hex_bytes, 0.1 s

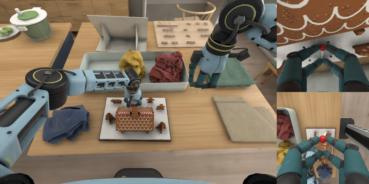R 197 335 273, 0 100 0, 0 0 -100, 12, tips 19 -14 131, 19 14 130, -19 7 128, -19 -7 129. L -27 648 379, 1 100 5, -97 0 24, 13, tips 19 14 131, 19 -15 131, -19 -7 128, -19 8 128. Base. Head 0 55. Camera 685, 0 82 57, 100 0 0

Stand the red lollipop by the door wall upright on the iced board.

800800800800800800FFF8008008008008008008008008008008008007FE8017EA800800800FFF800800800800800800800800800800800800800800800800800
